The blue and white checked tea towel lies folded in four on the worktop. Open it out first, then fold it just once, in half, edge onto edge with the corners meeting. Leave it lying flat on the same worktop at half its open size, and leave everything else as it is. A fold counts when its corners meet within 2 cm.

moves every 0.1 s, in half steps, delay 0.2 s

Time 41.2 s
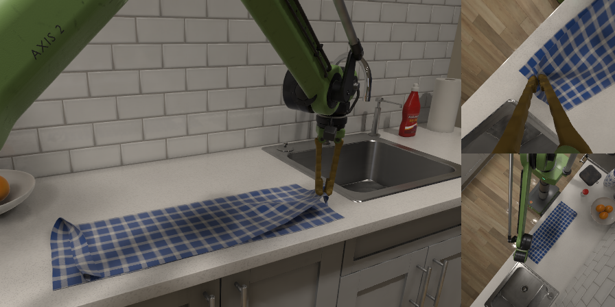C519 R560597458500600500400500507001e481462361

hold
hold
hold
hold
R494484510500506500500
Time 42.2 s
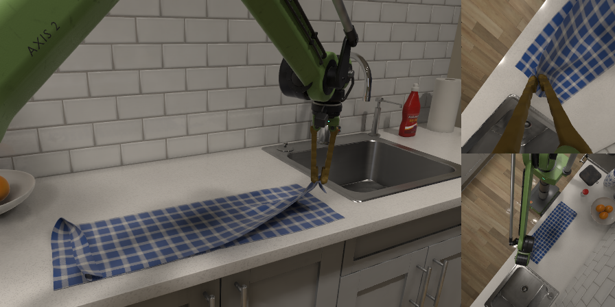C519 R556587465500600500403500524001e477460362

R463428567502542499500
R461438570500542500500
R457450576500546500500
R455462582502550499500
R452474585502552499500
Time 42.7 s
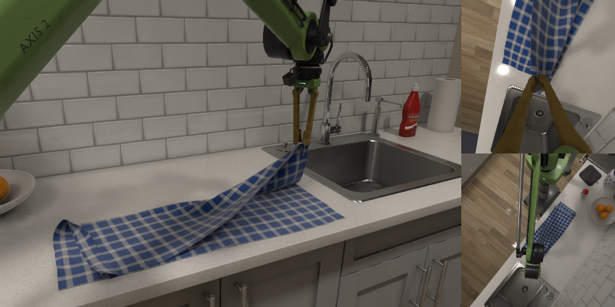C519 R546570484500600499420500560002e471462368

R450482586502552499500
R452496585506550499500
R455504582513550498500
R460512577517550498500
R459520575519550498500
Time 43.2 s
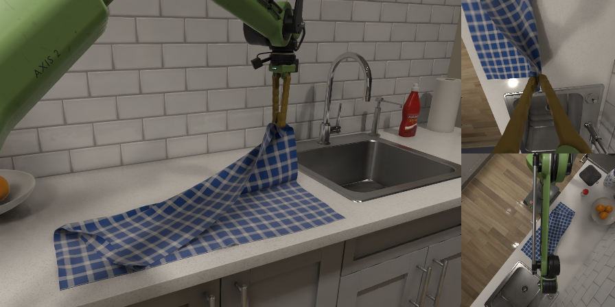C519 R534567507501600502457499590001e467473380

R461528572519548498500
R462534569519548498500
R466538563520550499500
R470542557521548503500
R472546551520548506500
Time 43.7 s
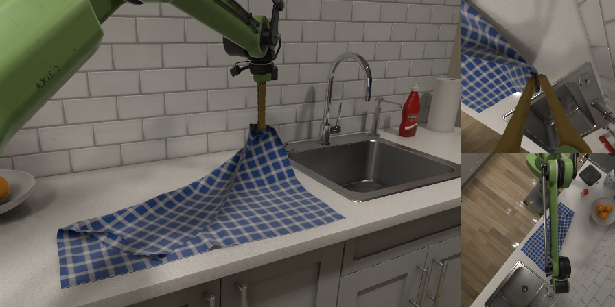C519 R524575526507598517502483599001e462479386

R475550545520546506500
R479550539519540507500
R482546531516532506500
R486548527511524504500
R487552524510516502500
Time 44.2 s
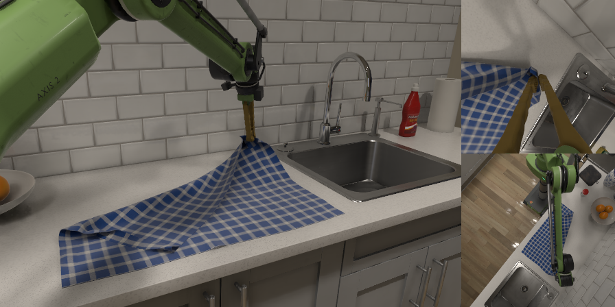C519 R518588538511595530540468586001e460485391

R488552517508512503500
R490552516508512503500
R489548514505510502500
R492536511504508500500
R495518504
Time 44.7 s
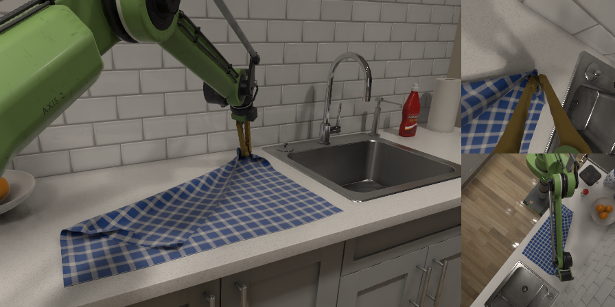C519 R516603543513593535551463578001e459493395

R496506502501502502500
hold
hold
hold
hold
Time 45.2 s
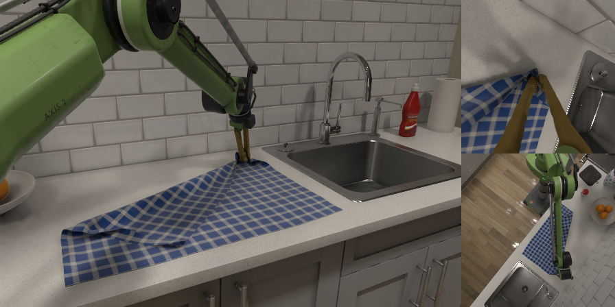C519 R515606544513592536553463576001e459494395

hold
hold
hold
hold
hold
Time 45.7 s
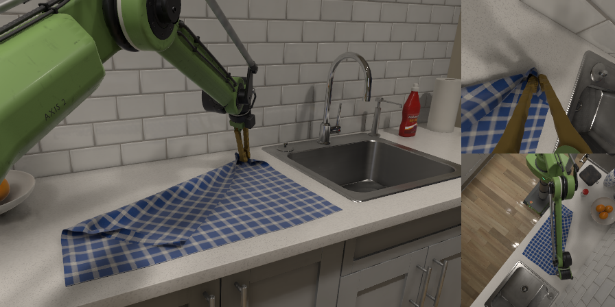C519 R515606544513592536553463576001e459494395

hold
hold
hold
hold
hold
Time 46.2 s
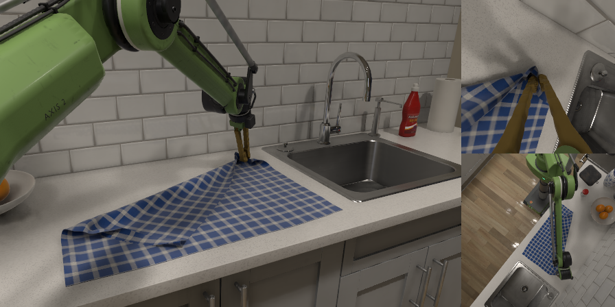C519 R515606544513592536553463576001e459494395

hold
hold
hold
hold
hold
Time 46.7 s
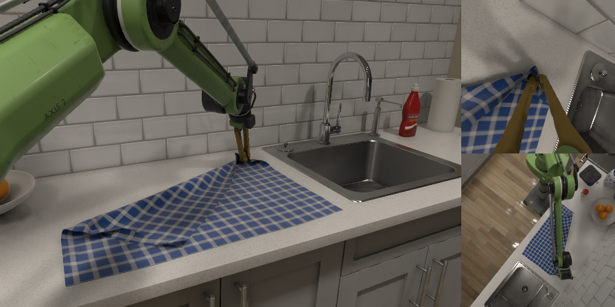C519 R515606544513592536553463576002e459494395

hold
hold
hold
hold
hold
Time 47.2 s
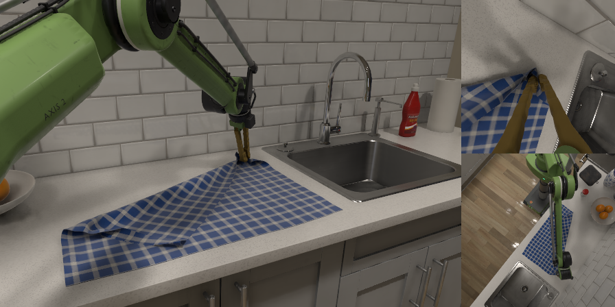C519 R515606544513592536553463576002e459494395

hold
hold
hold
hold
hold
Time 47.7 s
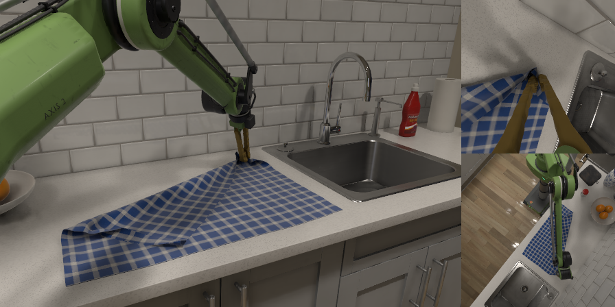C519 R515606544513592536553462576001e459494395

hold
hold
hold
hold
hold
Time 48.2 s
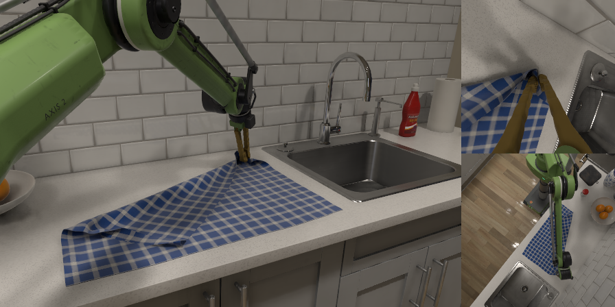C519 R515606544513592536553463576002e459494395

hold
hold
hold
hold
hold
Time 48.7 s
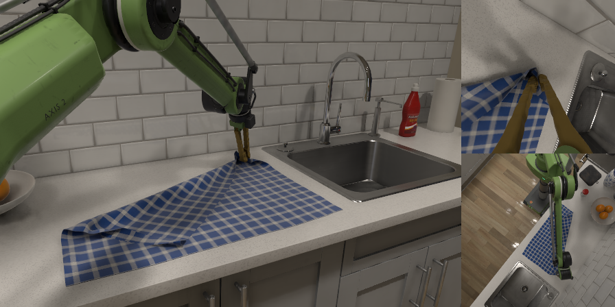C519 R515606544513592536553463576002e459494395

hold
hold
hold
hold
hold
hold
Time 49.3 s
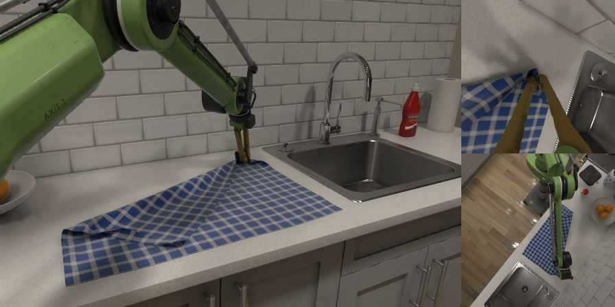C519 R515606544513592536553463576002e459494395

hold
hold
hold
hold
hold
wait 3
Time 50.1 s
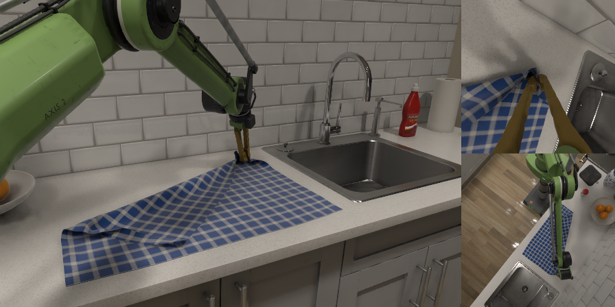C519 R515606544513592536553463576002e459494395

hold
hold
hold
hold
hold
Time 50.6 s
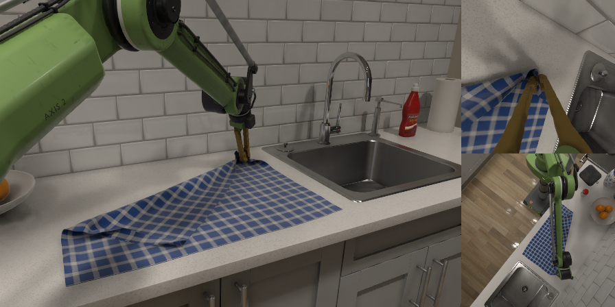C519 R515606544513592536553463576002e459494395

hold
hold
R498498501500500500530
hold
R499498498
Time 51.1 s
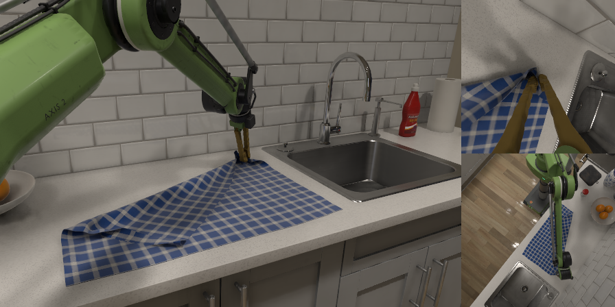C519 R515606544513592536553463576002e459494395

hold
hold
hold
hold
hold
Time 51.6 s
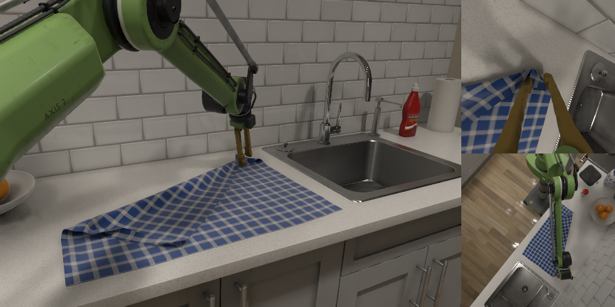C519 R515606544513592536553463576032e459494395

hold
R497498499
R496498497
R496498497
R498498501502500499500
R505496515507500497500
R512496530512502497500
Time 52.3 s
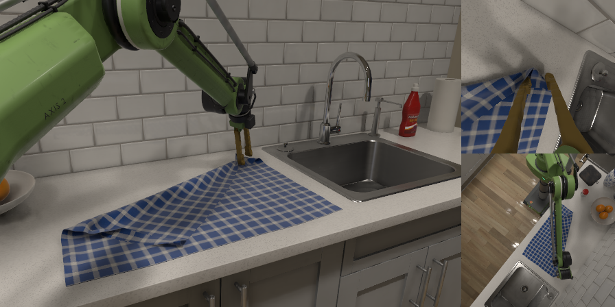C519 R515606544513592536553462576032e459494395

R516496543515502495500
R519496549519502493500
R520494550522500494500
R522488550522500494500
R518472542517502494500
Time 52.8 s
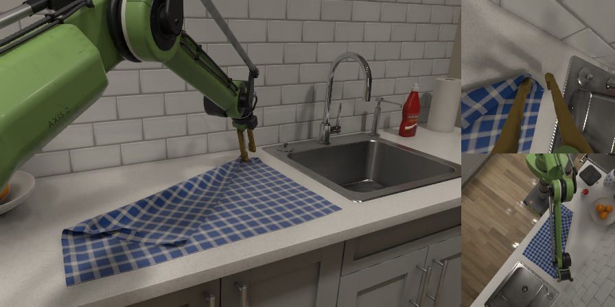C519 R520605555518585549552450569032e461500397

R509456527511500495500
R499448498499498498500
R492454470488496503500
R483466442477492507500
R476478423469490508500
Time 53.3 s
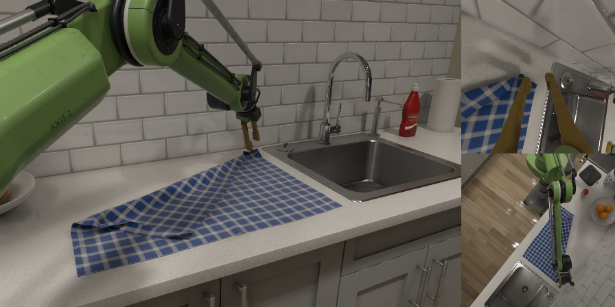C519 R522596558518583552551447568032e461497396

R475486416464490508500
R474488415462490509500
R475488416462490509500
R474488415462490509500
R474488415462490509500
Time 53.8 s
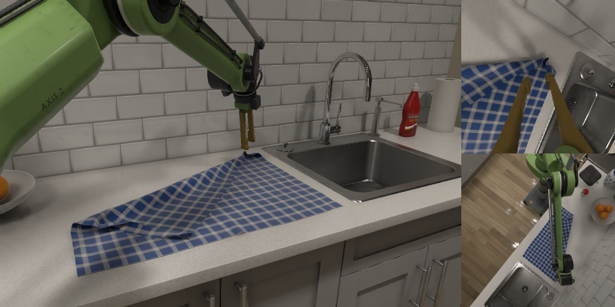C519 R516592537508596525546474585032e460487392

R476490414465488510500
R473494407475488508500
R469496399486488502503
R467498394494486501500
R467502396496486502500
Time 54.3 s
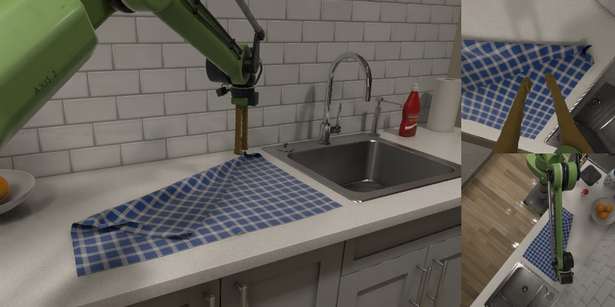C519 R509590512501600502537498593032e458475385

R467504396496486502500
R467504394496486500500
R466506392497486499500
R467506394498486501503
R465504395496486502500
